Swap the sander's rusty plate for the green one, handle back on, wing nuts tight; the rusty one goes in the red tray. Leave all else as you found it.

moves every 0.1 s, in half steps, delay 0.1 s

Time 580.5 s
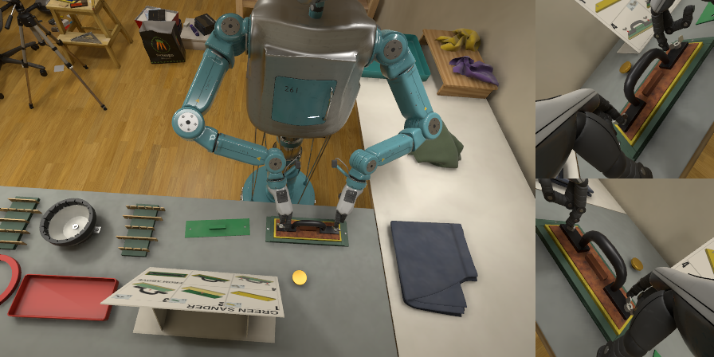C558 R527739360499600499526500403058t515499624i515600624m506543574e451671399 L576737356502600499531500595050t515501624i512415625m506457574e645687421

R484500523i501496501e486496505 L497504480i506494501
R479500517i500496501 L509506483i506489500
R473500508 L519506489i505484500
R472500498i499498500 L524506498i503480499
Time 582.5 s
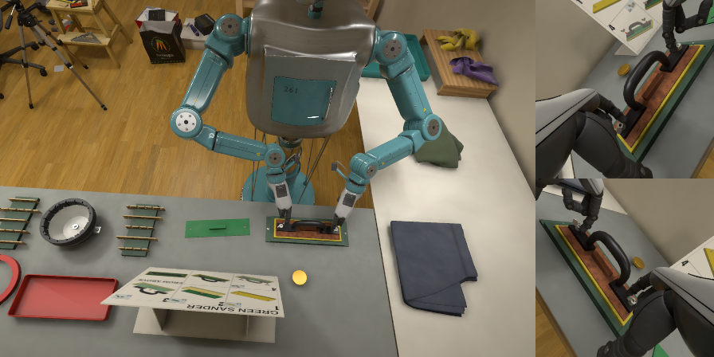C558 R525739364500600499526499403057t515499624i516599624m506543574e448671400 L575738354501600501534499594053t515501624i517410626m506457574e645686419

R486500501i500493501 L518500495i498493498
Ri499493501
Ri498494501 Li497498499
Li497500500
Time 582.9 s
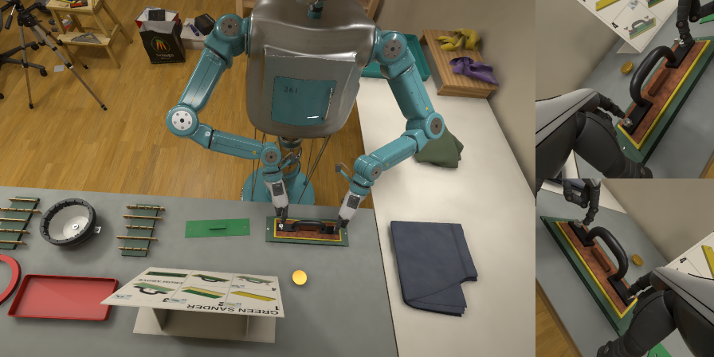C558 R523739364500600499526499403054t515499624i517593625m506543574e446670400 L577738353501600500534499594057t515501624i517402624m506457574e646685420

Li497502500
Ri498497500 Li497503501
R492502499i498498500 L510502501
R482504497i498499500 L518502505i498503501
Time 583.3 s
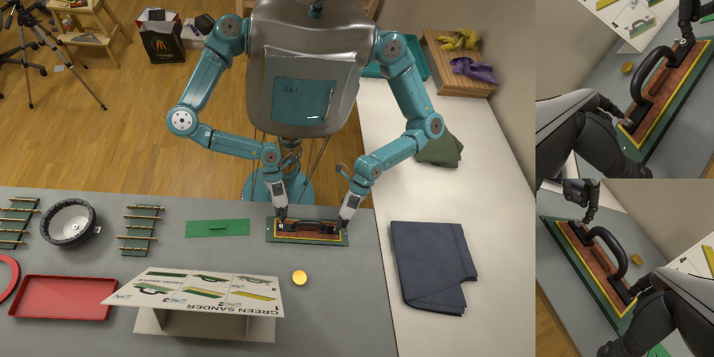C558 R522739364500600499526500403054t515499624i515592626m506543574e446670401 L578738353501600500534499594056t515501624i515402625m506457574e646685420

R478504493 L521502511i499504500
R481500483i498501500 L519500517
R488498475i499502500 L509500523i499505500
R498498472i499504499 L500500528i500505501
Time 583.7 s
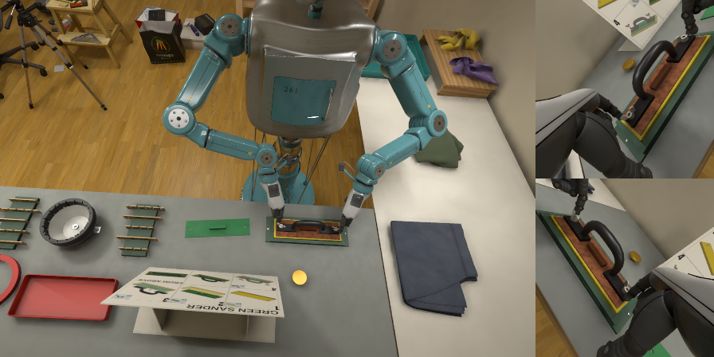C558 R518739361499600500526500403053t515499624i515590626m506543574e444669401 L581738356501600500533499594056t515501624i514403625m506457574e650684423

R508500472i499505499e515492487 L488500525i500506501
R518500477i499506499 L481500521i501506501
R525498484i500508499 L473500512
R530498494i501508499 L470498502i503504501
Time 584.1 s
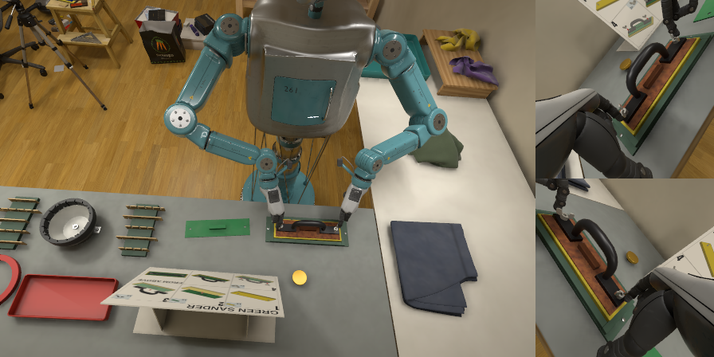C558 R521739357499600500525500403054t515499624i513592626m506543574e447668399 L578737360501600500533499595054t515501624i513408625m506457574e649686424

R530498506i502507499 L470498492
R527498516 L475498484i503499501
R521498523i502501500 L483500477i502497500
R512500529i502499500 L496500472i501495500
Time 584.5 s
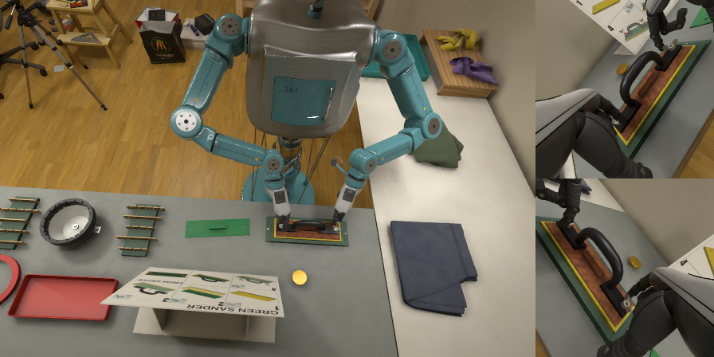C558 R525739358499600499525500403058t515499624i514600624m506543574e450670398 L574737358501600501533499594052t515501624i515412626m506457574e644688421

R500500528i502497501 L506500472i501493499
R488500525i502495501 L514500477i500492499
R481500519i501493501 L521500483i499492498
R475502512i501492501e478490507 L527498490i498493498e520484501
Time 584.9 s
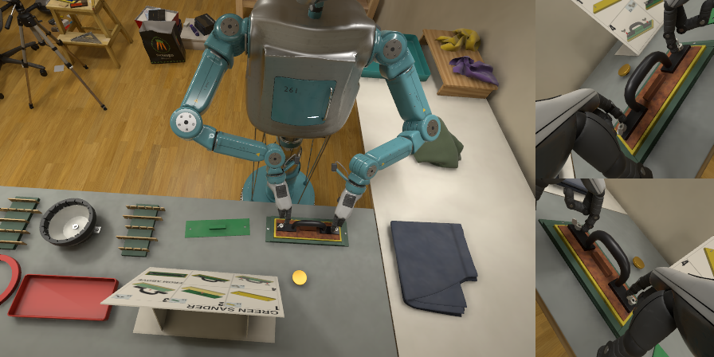C558 R525739363500600499526499403058t515499624i516600624m506543574e448671400 L575737353501600501533499594053t515501624i517408626m506457574e644687419

R474502500i500492501e480488507 L530498500i498494499
R473500488i499493501 L529500510
R477500480i498494501 L521500519i498500500
R482500473 L512500525i498503500
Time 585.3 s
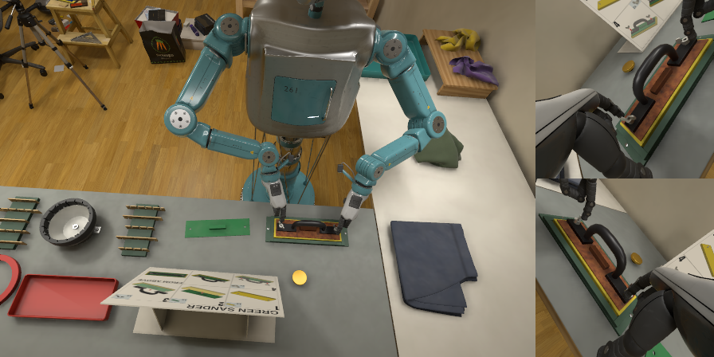C558 R520739363500600500526500404053t515499624i518591626m506543574e444669401 L581737355501600500534500594058t515501624i516399624m506457574e649684422

R492500469i497500500 L500500526i498505500
R504500470i497503500 L490500527i499507501
R516500475i497506499 L482500523i500508502
R521500481i498508499 L475502516i501509502
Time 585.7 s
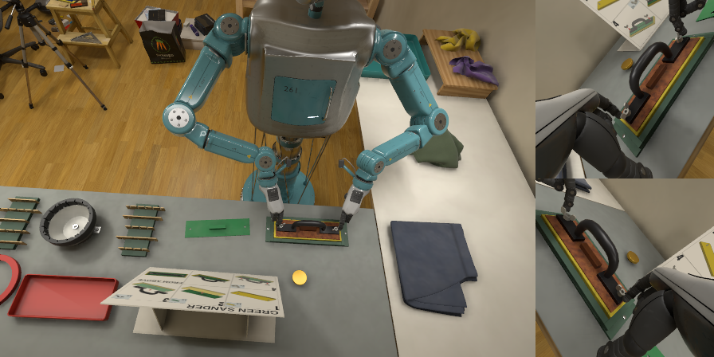C558 R519739358499600500526500403051t515499624i515585626m506543574e446668400 L580737359501600500533499594058t515501624i513400624m506457574e649684424

R529498490i499511499 L472502506i502509502
R532496500i501512499 L470502498
R529496512i503508499 L473502488i504504501
R519498519e510502495 L475504484i505502501
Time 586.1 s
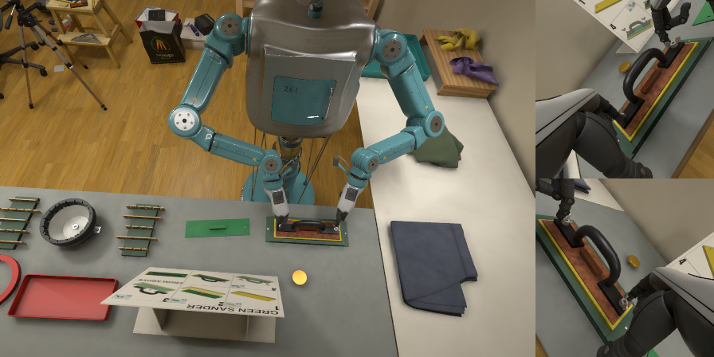C558 R524739357499600500525500403056t515499624i512597625m506543574e450670398 L576737359502600500531500595053t515501624i512410625m506457574e646687422

R508500525i503500500e502500498 L481506481i505498501
R498500524i503497501 L487506477i505494500
R489502521i502494501 L499508478i506488500
R481502517i501493501 L509508483i505482499
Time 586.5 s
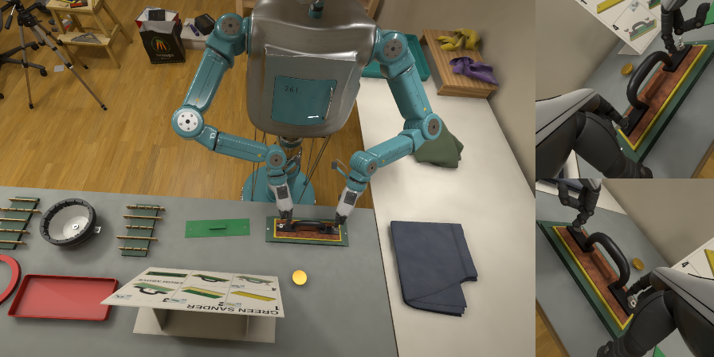C558 R525739363499600499526499403058t515499624i516601624m506543574e449670399 L576736354501600499532500595046t515501624i515422626m506457574e644686420

R478502507i500492501 L517508491i504478499
R476502498i499492501 L518508497i503475498
R482502495i499492501 L516508499i503474496
Ri498494501 Li500474495
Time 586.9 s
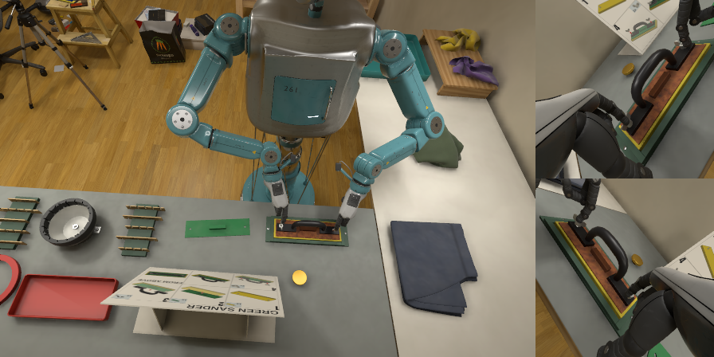C558 R521739364500600499526499403055t515499624i517595625m506543574e445670401 L578736354500600500533500594051t515501624i520414627m506457574e647685421

Ri498496501 L502508494i499477495
Ri498499501 Li495492498
R496500498i498501500 Li495510502
Ri497502500 Li496513503
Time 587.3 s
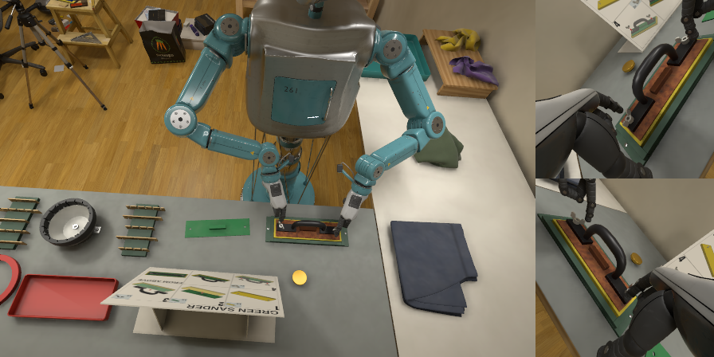C558 R521739364500600499526500404053t515499624i516591626m506543574e445669401 L579737353501600500533499594060t515501624i517396623m506457574e647685420

Ri497502499 Li498509502
Ri497502499
Ri498503499 Li500502500
hold
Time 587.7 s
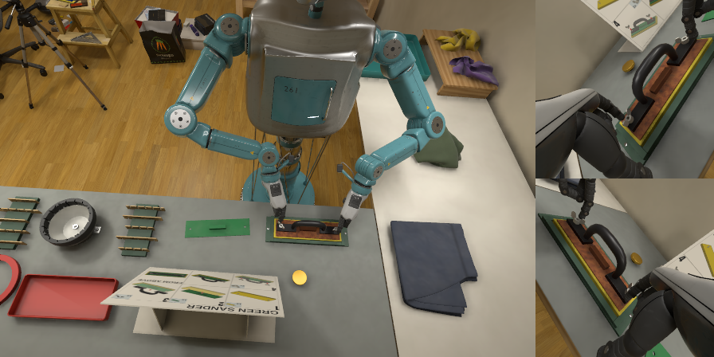C558 R521739364500600500526500404054t515499624i515592626m506543574e445669401 L579737354501600500533499594055t515501624i515405625m506457574e647685420

Ri498503499
Ri498503499
R496500496i498504499 L502500502
R489498491i499504499 L507500508
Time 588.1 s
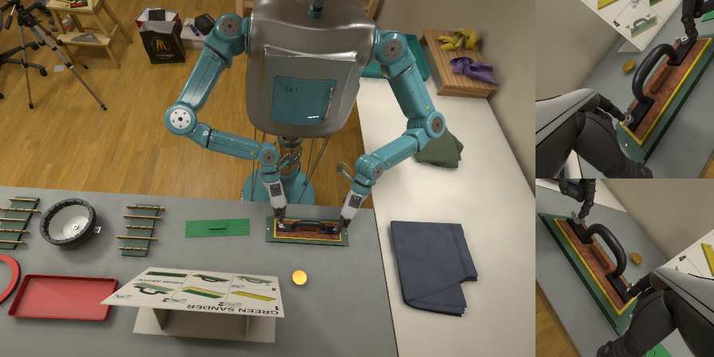C558 R521739364500600500526500404054t515499624i514592626m506543574e445669401 L579737354501600500533499594055t515501624i515406625m506457574e647685421

R483498485i499504499 L513502515
R485498477i499504499 L511502521
R492498473 L504500524
R502498474i500501500 L496498524
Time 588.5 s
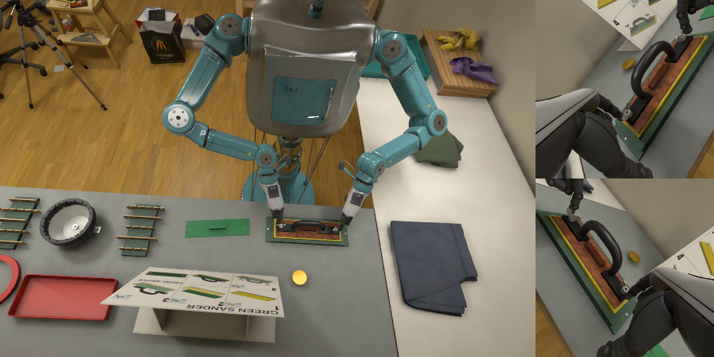C558 R518739361499600500526500403056t515499624i514596625m506543574e444668401 L581737357501600500533499594056t515501624i515404625m506457574e650684424

R512498477i501498501 L489498521
R519498483 L481498517i501504501
R525498492e523498485 L473500510i501505501
R524500502 L470502500i502505501
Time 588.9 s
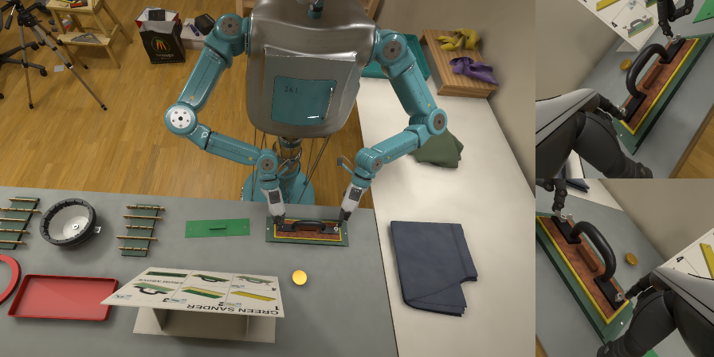C558 R521739356499600500526500403055t515499624i515595625m506543574e448668399 L579737360501600500532499595056t515501624i514404625m506457574e649686424

R521500509 L470500492
R511500511 L477500482
R505500508 L486500475i502498500
L496500474i501496500e493494482
